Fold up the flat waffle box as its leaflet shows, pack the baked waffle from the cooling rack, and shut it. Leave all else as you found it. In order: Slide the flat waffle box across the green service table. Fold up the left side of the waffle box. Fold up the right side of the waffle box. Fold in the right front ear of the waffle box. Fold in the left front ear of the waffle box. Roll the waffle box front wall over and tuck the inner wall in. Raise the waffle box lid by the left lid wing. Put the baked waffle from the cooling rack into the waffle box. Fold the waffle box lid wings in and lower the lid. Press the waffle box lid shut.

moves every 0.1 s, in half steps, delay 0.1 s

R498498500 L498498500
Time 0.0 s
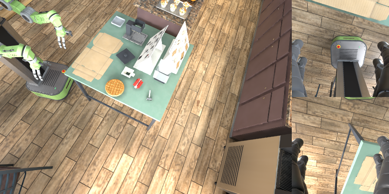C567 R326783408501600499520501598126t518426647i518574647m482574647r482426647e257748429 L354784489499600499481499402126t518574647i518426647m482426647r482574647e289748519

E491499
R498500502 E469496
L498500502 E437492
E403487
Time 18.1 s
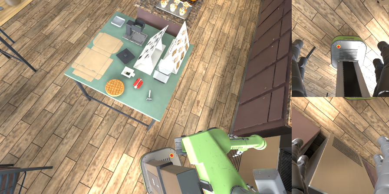C567 R716783190501600500467501594126t518426647i518574647m482574647r482426647e650748175 L698784274500600499534499406126t518574647i518426647m482426647r482574647e628748268

B545505585
B544505584
B543505582
B542505579
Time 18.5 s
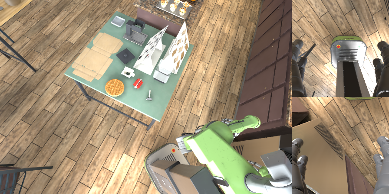C567 R733783224501600500447501585126t518426647i518574647m482574647r482426647e668748191 L697784302500600499554499416126t518574647i518426647m482426647r482574647e629748278

B541504577
B538504572
B536504568
B534503564
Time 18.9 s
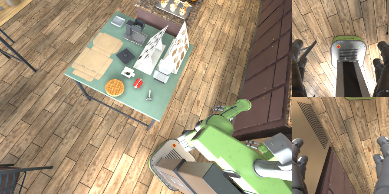C567 R743783266501600500427501569126t518426647i518574647m482574647r482426647e690748220 L688784332500600499573499432126t518574647i518426647m482426647r482574647e628748293

B532503560
B528503554
B526502549
B522501542
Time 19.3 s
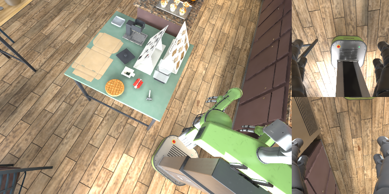C567 R743783292501600500417501556126t518426647i518574647m482574647r482426647e697748236 L679784349500600499583499444126t518574647i518426647m482426647r482574647e626748300

B519501536
B516501530
B513501523
B508501516
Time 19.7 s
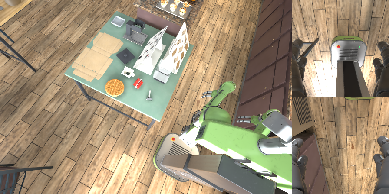C567 R741783312501600500411501546126t518426647i518574647m482574647r482426647e702748252 L670784360500600499589499455126t518574647i518426647m482426647r482574647e624748307

B505500509
B503500504
B506499503
B512498506
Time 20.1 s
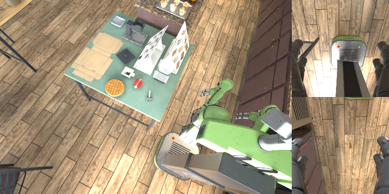C567 R740783316501600500410501544126t518426647i518574647m482574647r482426647e702748254 L668784363501600499590499457126t518574647i518426647m482426647r482574647e623748308

B521496510
B529495514
B536494518
B541493521
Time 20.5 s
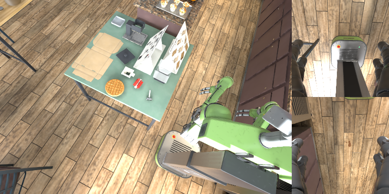C567 R743782327501600501409501541126t518426647i518574647m482574647r482426647e709748267 L670784371501600499592499460126t518574647i518426647m482426647r482574647e628748317

B547492524
B552492526
B555491527
B558491529
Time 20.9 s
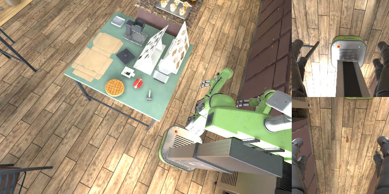C567 R749783348501600500406501535126t518426647i518574647m482574647r482426647e718748283 L673784388501600499594499466126t518574647i518426647m482426647r482574647e634748329

B560491530
B561491531
B561490530
B560490530
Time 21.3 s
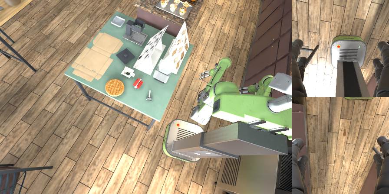C567 R755783382501600500403501525126t518426647i518574647m482574647r482426647e731748318 L676784414501600499597499475126t518574647i518426647m482426647r482574647e643748354

B557491529
B553492527
B549492524
B544493522
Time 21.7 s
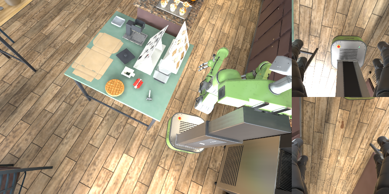C567 R757783408501600500402501518126t518426647i518574647m482574647r482426647e737748338 L676784434501600499598499483126t518574647i518426647m482426647r482574647e647748368

B539494520
B531495516
B524496512
B517497508
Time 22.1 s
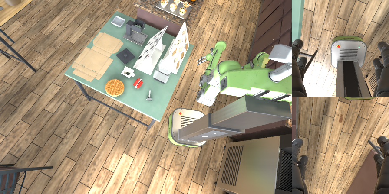C567 R757783428501600500401501512126t518426647i518574647m482574647r482426647e742748357 L675784450501600499599499488126t518574647i518426647m482426647r482574647e650748382

B509498504
B503498504
B501497509
B503494517
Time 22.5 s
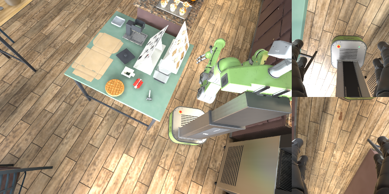C567 R757783434501600500401501510126t518426647i518574647m482574647r482426647e743748363 L674784453501600499600499491126t518574647i518426647m482426647r482574647e650748386

B506490527
B509487537
B511484545
B512481553
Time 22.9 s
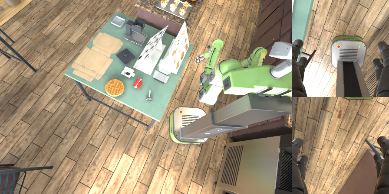C567 R754783440501600501400501503126t518426647i518574647m482574647r482426647e745748369 L669784454501600500600499498126t518574647i518426647m482426647r482574647e651748385

B514479560
B516477567
B517475571
B518473576
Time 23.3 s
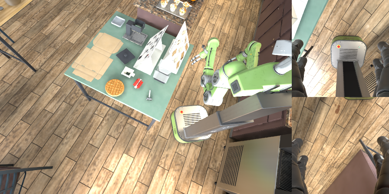C567 R743783457501600501401501483126t518426647i518574647m482574647r482426647e749748388 L658784453501600500598499518126t518574647i518426647m482426647r482574647e654748382

B519473580
B520472582
B520471583
B520471582
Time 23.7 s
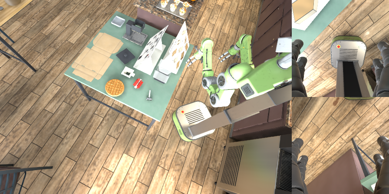C567 R727783474501600501408501460126t518426647i518574647m482574647r482426647e749748408 L644784450501600500591499540126t518574647i518426647m482426647r482574647e657748380

B519472582
B519473579
B518474576
B517476571
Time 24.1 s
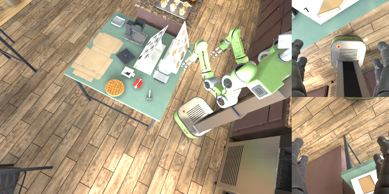C567 R709783485500600501419501442126t518426647i518574647m482574647r482426647e745748423 L633784445501600500581499559126t518574647i518426647m482426647r482574647e660748379

B515478565
B514479559
B512481552
B510484544
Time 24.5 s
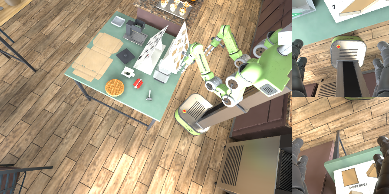C567 R688783492500600501433501426126t518426647i518574647m482574647r482426647e736748440 L623784437501600500566499575126t518574647i518426647m482426647r482574647e664748378

B508488535
B506491526
B504494517
B501497508
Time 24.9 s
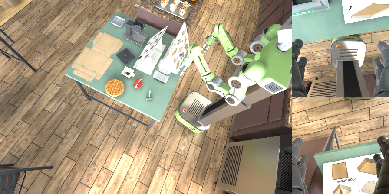C567 R679783494500600501441501420126t518426647i518574647m482574647r482426647e732748446 L619784432501600500559499581126t518574647i518426647m482426647r482574647e666748378

hold
hold
hold
hold
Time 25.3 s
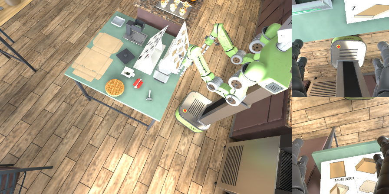C567 R678783494500600501441501419126t518426647i518574647m482574647r482426647e732748446 L619784432501600500558499581126t518574647i518426647m482426647r482574647e666748378

hold
E505503
E521512
E536520
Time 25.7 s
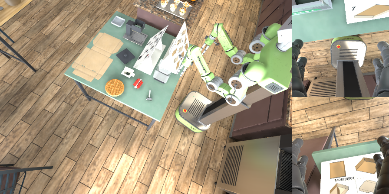C567 R678783494500600501441501419126t518426647i518574647m482574647r482426647e732748446 L619784432501600500558499581126t518574647i518426647m482426647r482574647e666748378

E538521
hold
hold
hold
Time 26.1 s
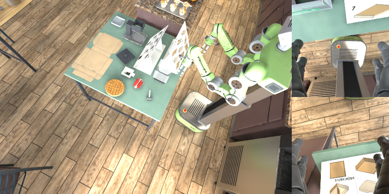C567 R678783494500600501441501419126t518426647i518574647m482574647r482426647e732748446 L619784432501600500558499581126t518574647i518426647m482426647r482574647e666748378

hold
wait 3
B499502499
B496511495
B491523489
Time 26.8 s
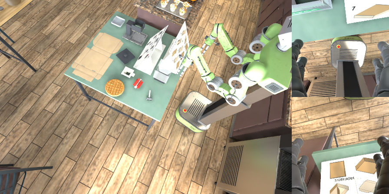C567 R678783494500600501441501419126t518426647i518574647m482574647r482426647e732748446 L619784432501600500558499581126t518574647i518426647m482426647r482574647e666748377

B486536483
B483546479
B480554475
B479558473
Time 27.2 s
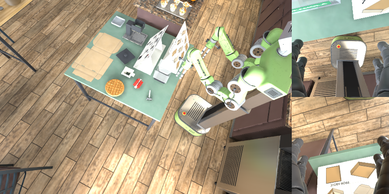C567 R679783482500600501438500422126t518426647i518574647m482574647r482426647e731748431 L618784423501600500562500579126t518574647i518426647m482426647r482574647e661748366

B478559473
B479556474
B481550476
B485542480
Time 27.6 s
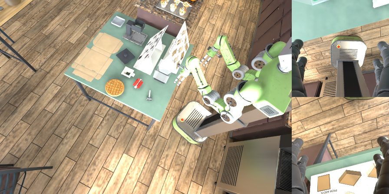C567 R678783457500600501431501428126t518426647i518574647m482574647r482426647e725748401 L612784403501600500569499573126t518574647i518426647m482426647r482574647e650748342

B488532485
B493519491
B497508496
B498504497
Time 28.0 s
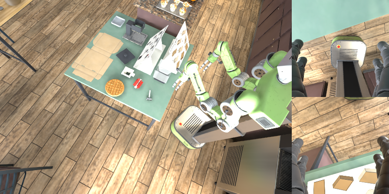C567 R677782446500600502428501430126t518426647i518574647m482574647r482426647e723748391 L609784395501600501571499570126t518574647i518426647m482426647r482574647e646748335

B494508494
B490515489
B487522484
B483528480
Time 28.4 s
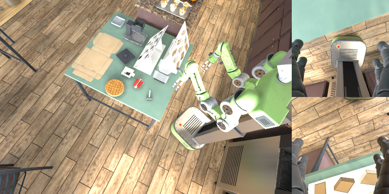C567 R679784445500600500427500432126t518426647i518574647m482574647r482426647e723748387 L610784395501600499573500569126t518574647i518426647m482426647r482574647e645748332

B480533477
B477538473
B475542470
B472547466
